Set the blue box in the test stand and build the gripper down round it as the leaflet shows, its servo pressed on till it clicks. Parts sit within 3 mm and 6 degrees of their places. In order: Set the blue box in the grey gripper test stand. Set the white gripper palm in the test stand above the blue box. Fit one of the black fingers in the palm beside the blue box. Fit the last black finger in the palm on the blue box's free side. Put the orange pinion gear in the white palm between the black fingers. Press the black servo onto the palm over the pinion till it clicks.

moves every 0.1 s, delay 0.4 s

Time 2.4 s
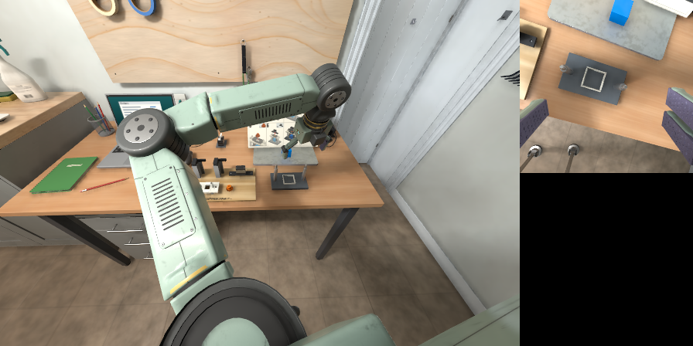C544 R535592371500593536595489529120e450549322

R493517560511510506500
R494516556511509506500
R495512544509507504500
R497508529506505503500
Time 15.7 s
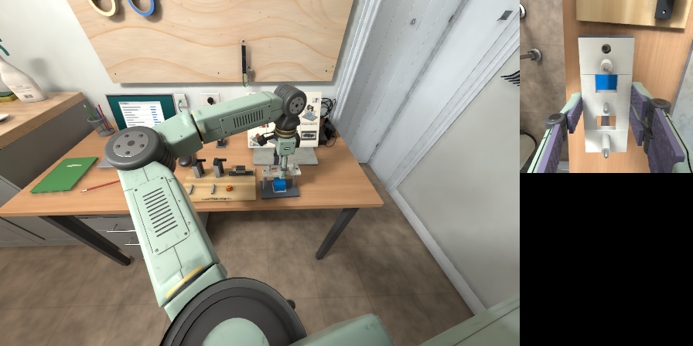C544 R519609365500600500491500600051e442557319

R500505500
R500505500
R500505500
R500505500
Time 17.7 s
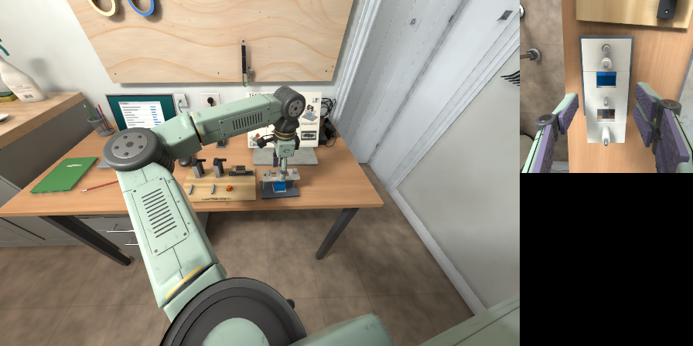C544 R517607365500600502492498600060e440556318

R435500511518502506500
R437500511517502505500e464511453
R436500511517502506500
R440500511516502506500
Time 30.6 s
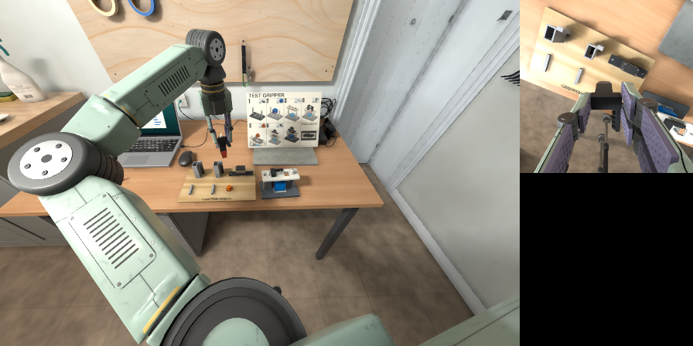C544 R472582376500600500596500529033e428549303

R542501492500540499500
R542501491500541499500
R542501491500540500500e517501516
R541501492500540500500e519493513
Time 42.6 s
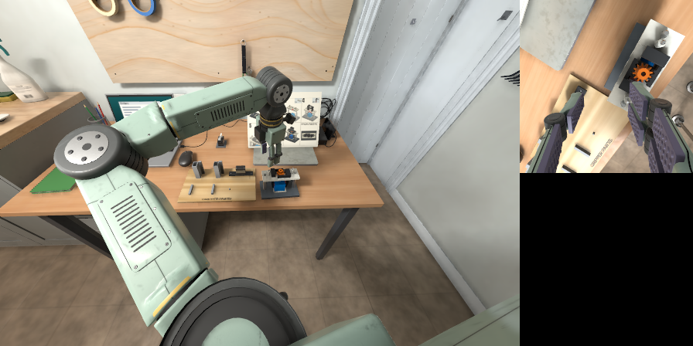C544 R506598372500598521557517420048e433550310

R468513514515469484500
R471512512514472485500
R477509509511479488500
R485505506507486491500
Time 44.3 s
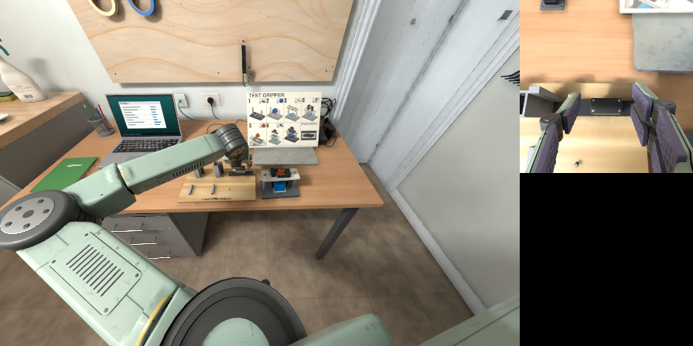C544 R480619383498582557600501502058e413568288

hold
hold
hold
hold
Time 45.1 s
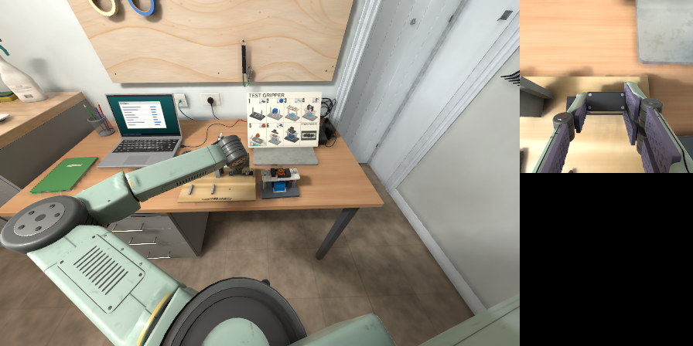C544 R480626383498582557600501502039e413572289

R531461485500498500500
R541464481499498500500
R547466479499498500500
R548466478500498500500
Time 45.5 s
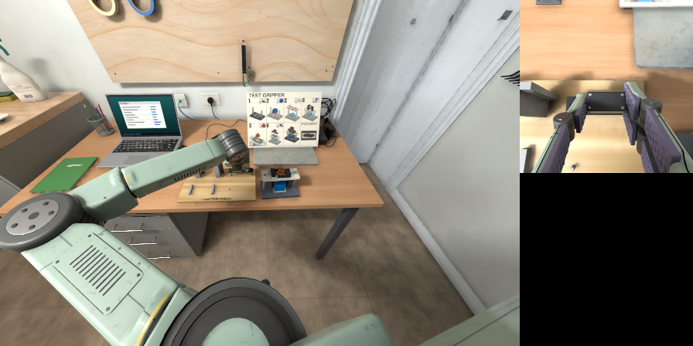C544 R481619383499582557600500502039e413569289

R548466478500497500500
R546469478
R541484481499498500500
R534500484
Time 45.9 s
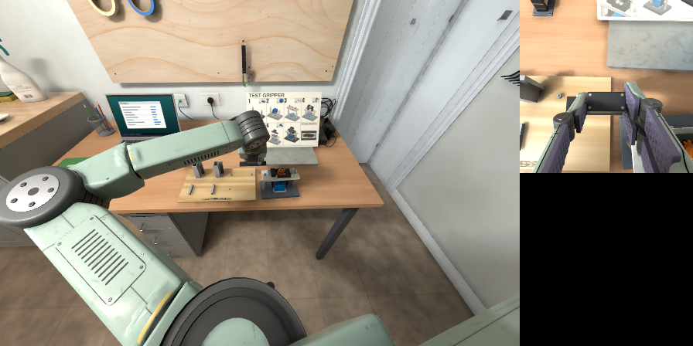C544 R496604375497582557600500504039e419558295

R520514491500499500500
R508517497
R501513500
hold
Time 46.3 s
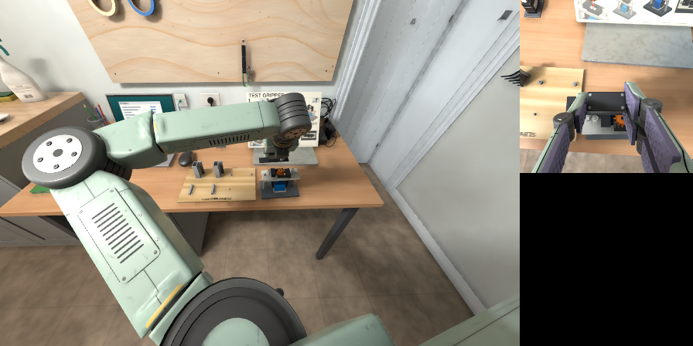C544 R514592366495582557600501508039e431547305

hold
hold
R499501500
R499503500500501500500
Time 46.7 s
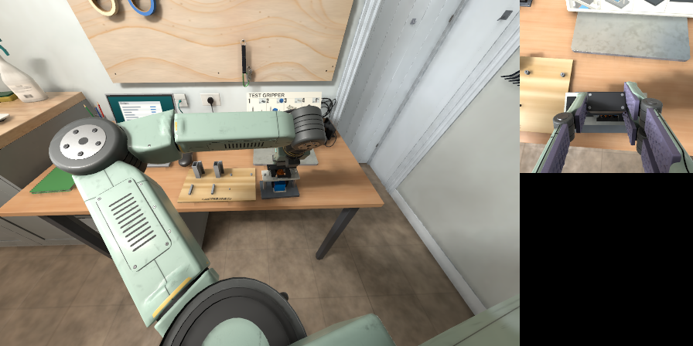C544 R520598364494582556600501509039e435547309

R499504500
R500505500
R500506500
R500507500
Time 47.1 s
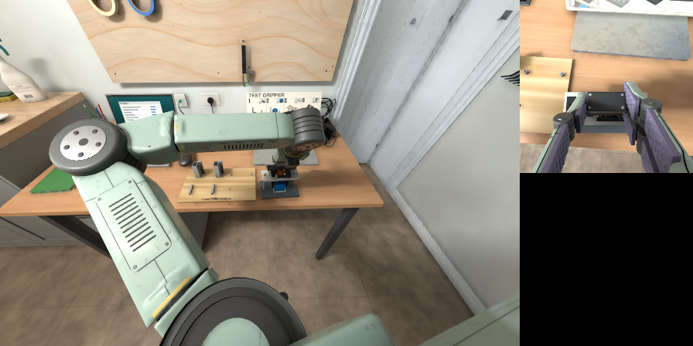C544 R519598364495582556600501509039e434547309

R500507500
R500507500
R500510500499500500500
R500513500
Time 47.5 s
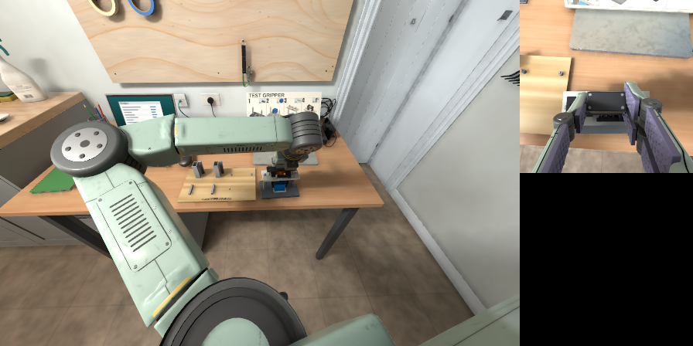C544 R519601364495582556600501508039e434549309

hold
hold
R500508500
R500504500
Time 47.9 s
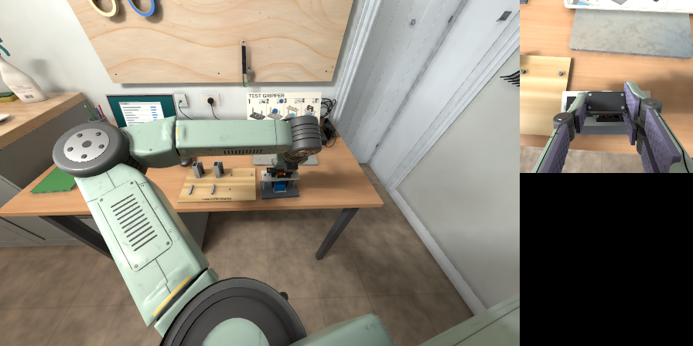C544 R519602364495582557600501508039e434549310

R500501500
R500499500
hold
R500499500
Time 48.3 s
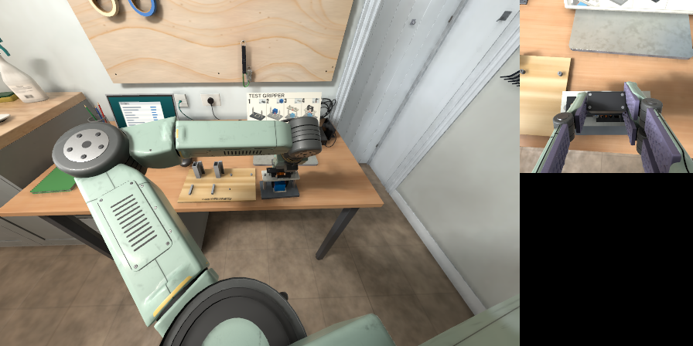C544 R519602364495581558600500508039e434549310

hold
hold
R500498500500500500517
hold
R500498500
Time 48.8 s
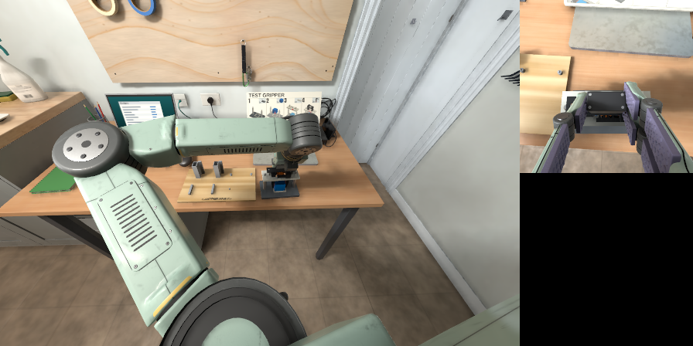C544 R519601364495583556600501508039e434549309

R500497499
R500492497
R500486494500500500503
R501475489
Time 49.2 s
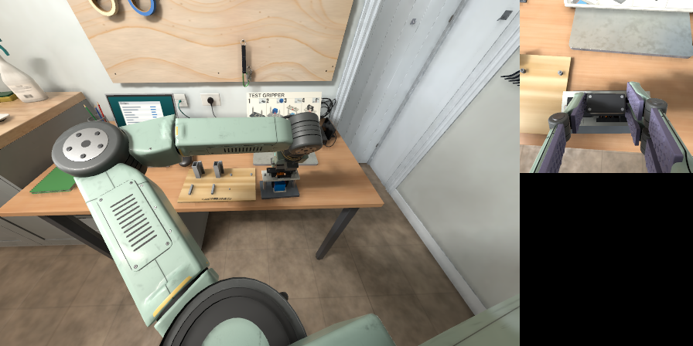C544 R519601364495583556600501508054e434549309

R502465485500500500521e500488494
R502459484e501497500
R501460487500500500527e503501503
R500469491e503498502
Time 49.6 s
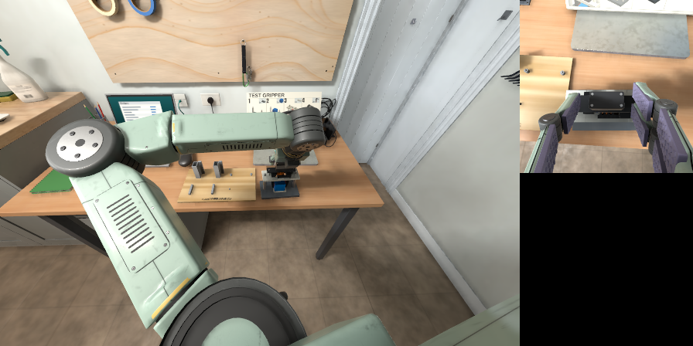C544 R519597362495583556600501508059e434547309

R501479494
R501489497
hold
hold
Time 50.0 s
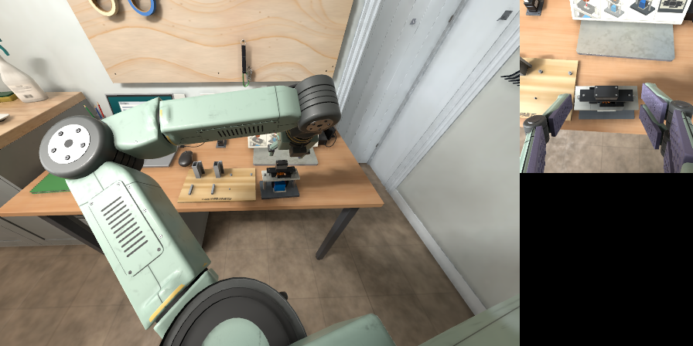C544 R520580356496582557600500507082e434545308

hold
hold
hold
hold
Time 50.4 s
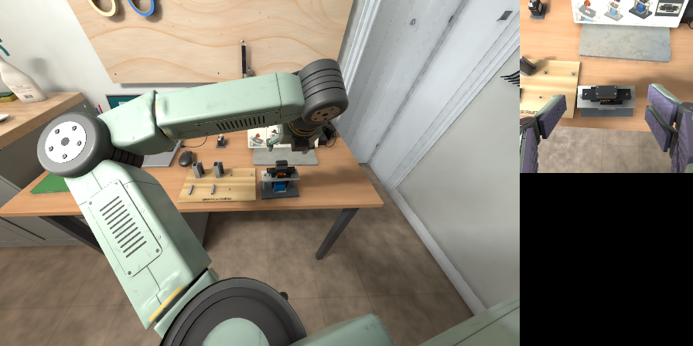C544 R520577355495583556600500508090e435543307

hold
hold
hold
hold
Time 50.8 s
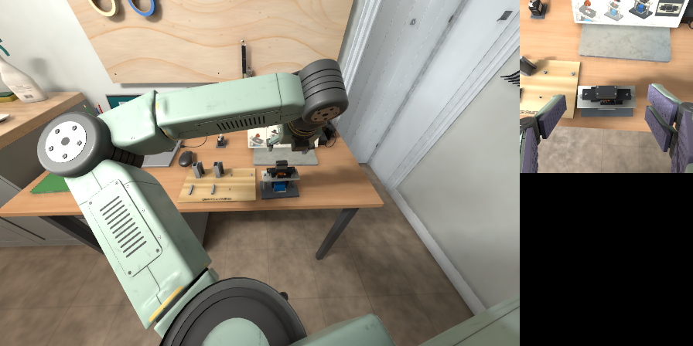C544 R520577355495582556600501508090e435543308

hold
hold
hold
hold
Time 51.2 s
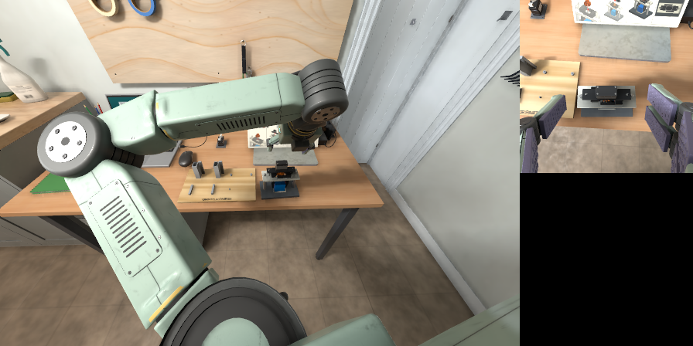C544 R520577355495582556600501508090e435543308

done
